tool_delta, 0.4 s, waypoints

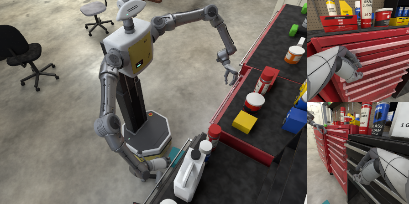R -23 1224 525, 30 80 52, 95 -29 -10, 5, tips 16 35 134, 17 66 135, 7 47 80, -10 44 71. L 495 1151 1093, -21 82 -52, -79 17 59, 14, tips 16 -35 134, 25 -65 135, 7 -67 135, -11 -66 131. Camera 1250, -7 77 63, 100 8 0

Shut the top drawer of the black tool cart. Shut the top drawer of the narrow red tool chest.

R492512500501500500501t500500500i500500500m500500500r500500500 L499487502501500500501t500500500i500500500m500497501r500499500
